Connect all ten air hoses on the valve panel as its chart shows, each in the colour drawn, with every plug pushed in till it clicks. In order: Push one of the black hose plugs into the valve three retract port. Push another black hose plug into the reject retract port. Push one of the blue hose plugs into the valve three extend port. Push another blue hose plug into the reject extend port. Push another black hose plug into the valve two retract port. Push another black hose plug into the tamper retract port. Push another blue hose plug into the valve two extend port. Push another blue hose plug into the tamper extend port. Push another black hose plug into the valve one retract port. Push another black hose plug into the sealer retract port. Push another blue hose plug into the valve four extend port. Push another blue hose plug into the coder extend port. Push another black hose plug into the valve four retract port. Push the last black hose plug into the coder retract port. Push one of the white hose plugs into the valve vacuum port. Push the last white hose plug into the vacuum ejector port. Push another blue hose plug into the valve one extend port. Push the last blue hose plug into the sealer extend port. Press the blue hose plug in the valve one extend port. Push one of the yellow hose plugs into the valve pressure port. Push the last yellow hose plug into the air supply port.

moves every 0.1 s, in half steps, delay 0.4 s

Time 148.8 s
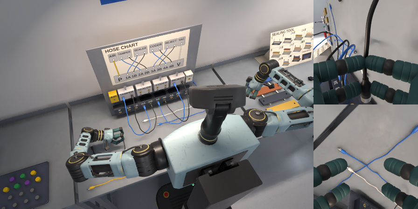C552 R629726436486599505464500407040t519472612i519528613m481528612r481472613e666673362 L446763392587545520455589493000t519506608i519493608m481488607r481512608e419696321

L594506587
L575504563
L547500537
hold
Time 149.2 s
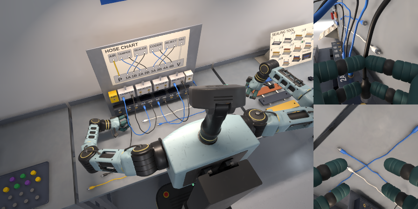C552 R629726436486599505464500407040t519472612i519528613m481528612r481472613e666673362 L455763416587537531464593491000t519506608i519493608m481488607r481512608e426708333

hold
hold
hold
hold
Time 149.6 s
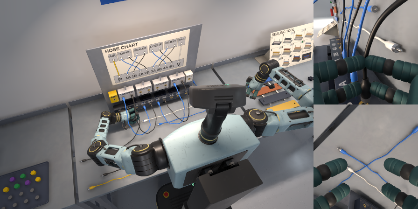C552 R629726436486599505464500407040t519472612i519528613m481528612r481472613e666673362 L467765428587537532464593491000t519506608i519493608m481488607r481512608e431712342

hold
L500498503
L498498509
L495498517
L493498520
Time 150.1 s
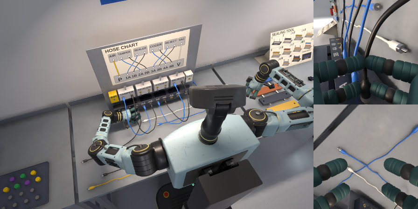C552 R629726436486599505464500407040t519472612i519528613m481528612r481472613e666673362 L468764429587538532463593490000t519506608i519493608m481488607r481512608e431712342

L491498522
L493498520
L491500519
L493498520
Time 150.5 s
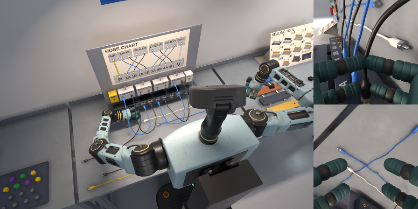C552 R629726436486599505464500407040t519472612i519528613m481528612r481472613e666673362 L468764430587538532464593491000t519506608i519493608m481488607r481512608e432712344

L491498522
L493498520
L491500519
hold
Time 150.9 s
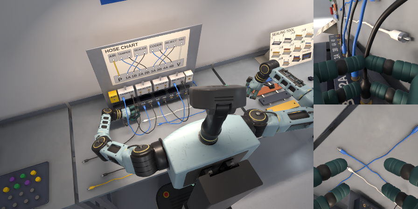C552 R629726436486599505464500407040t519472612i519528613m481528612r481472613e666673362 L467764433587537532464593491000t519506608i519493608m481488607r481512608e434713347

L499500504
L501500499
L503500497
hold
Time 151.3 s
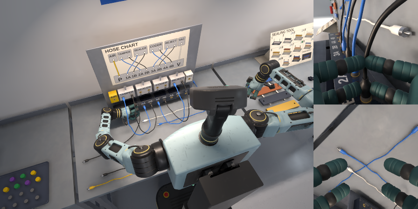C552 R629726436486599506464500407040t519472612i519528613m481528612r481472613e666673362 L466764435587537532464593491000t519506608i519493608m481488607r481512608e436713350

hold
hold
hold
L500498503t500490492i500515487m500514489r500485488
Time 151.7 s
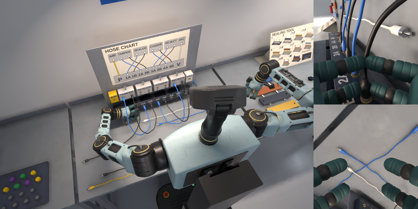C552 R629726436486599505464500407040t519472612i519528613m481528612r481472613e666673362 L466764435587538532464593491000t519506608i519493608m481488607r481512608e435713349

L500498506
L499498510r500484487
L496498513i500515486
L497500516
L495500517
L495500517
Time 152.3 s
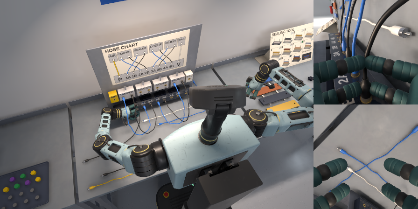C552 R629726436486599505464500407040t519472612i519528613m481528612r481472613e666673362 L466764435587538532464593490000t519506608i519493608m481489607r481512608e435713349

hold
L498498509
L500498503
L501500501e493492496
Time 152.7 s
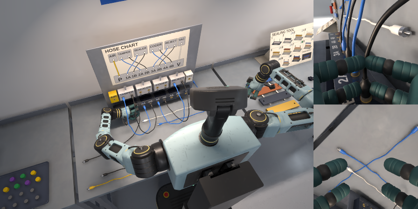C552 R629726435486599506464500407040t519472612i519528613m481528612r481472613e666673362 L466764435587538532464593491000t519506608i519493608m481489607r481512608e436713350

hold
hold
hold
hold
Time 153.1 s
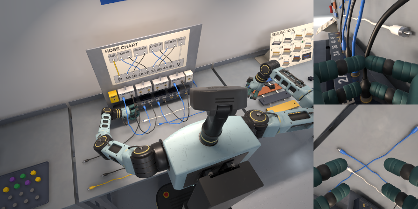C552 R629726435486599506464500407040t519472612i519528613m481528612r481472613e666673362 L466764435587538533463593490000t519506608i519493608m481489607r481512608e436713350

hold
L500498506
L499500507
L499500510
L496500513
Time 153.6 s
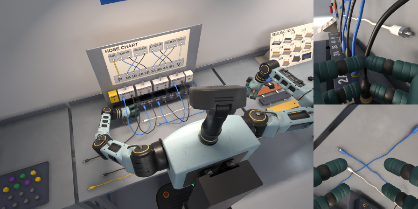C552 R629726436486599505464500407040t519472612i519528613m481528612r481472613e666673362 L466764435587538532463593491000t519506608i519493608m481489607r481512608e435712349

L495500517
L495500520
hold
hold
L498500511
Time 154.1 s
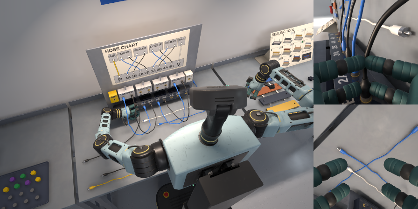C552 R629726436486599506464500407040t519472612i519528613m481528612r481472613e666673362 L466764435587538532463593491000t519506608i519493608m481489607r481512608e436712350

L499500504
L500500503
hold
hold
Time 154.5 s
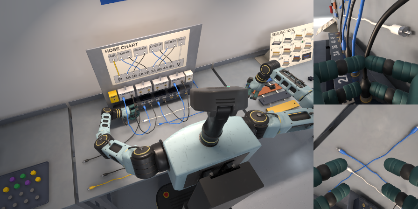C552 R629725435486599506464500407040t519472612i519528613m481528612r481472613e666673362 L466764435587538532463593491000t519506608i519493608m481489607r481512608e436712351

hold
hold
L504500493
L509500481
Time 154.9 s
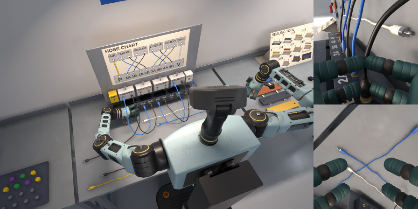C552 R629726436486599505464500407040t519472612i519528613m481528612r481472613e666673362 L466764435587538533463593491000t519506608i519493608m481489607r481512608e435712350

L511500470
L514500461t500489491
L512498463
hold
L504496487m500515488
hold
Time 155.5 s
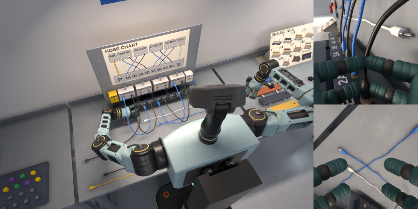C552 R629726437486599505464499407040t519472612i519528613m481528612r481472613e666673362 L467765434587538533463593490000t519506608i519493608m481489607r481511608e434712347

hold
hold
hold
hold
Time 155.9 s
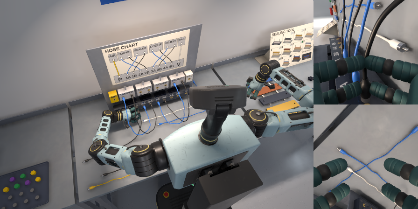C552 R629726435486599506464500407040t519472612i519528613m481528612r481472613e666673362 L468764429587538532463593491000t519506608i519493608m481489607r481512608e432712343

L500496494
hold
L500498497
hold
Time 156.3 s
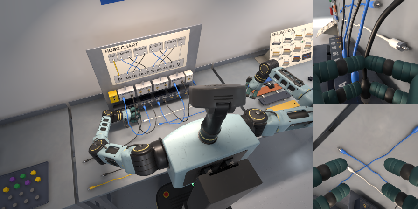C552 R629726436486599505464500407040t519472612i519528613m481528612r481472613e666673362 L468765430587538532463593490000t519506608i519493608m481489607r481512608e432712343

hold
hold
L497500500
L496500504
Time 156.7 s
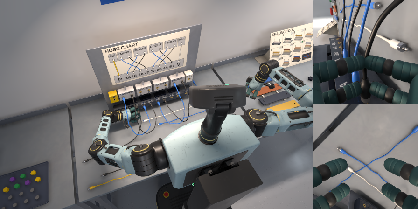C552 R629726436486599505464500407040t519472612i519528613m481528612r481472613e666673362 L468764429587538532463593490000t519506608i519493608m481489607r481512608e431712343

L494500513
L492498517i500516486
L493498520
L491498519
L491498519
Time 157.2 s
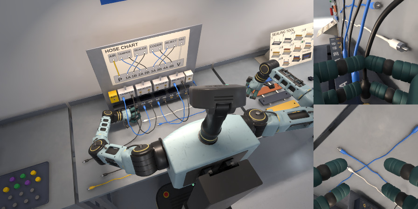C552 R629726436486599505464500407040t519472612i519528613m481528612r481472613e666673362 L468764430587538532464593491000t519505608i519493608m481489607r481512608e432712343

L491498519
L493498520
L493500520
L491500519
